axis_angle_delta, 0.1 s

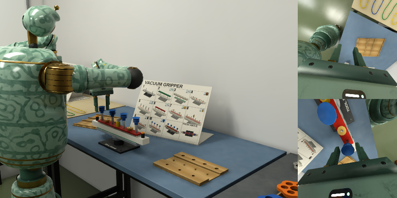R 392 23 161, 0 -1 -100, -98 19 0, 48. L 283 345 289, -1 -1 -100, 98 18 -1, 37. Base. Camera -465 -1359 586, 63 74 -23, 76 -65 -1

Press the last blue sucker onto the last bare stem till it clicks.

right position: 0.0 0.0 0.0; rotation: -0.10 0.99 0.13 0.1
left position: 0.0 0.0 0.0
base: 0.0 0.0 0.0
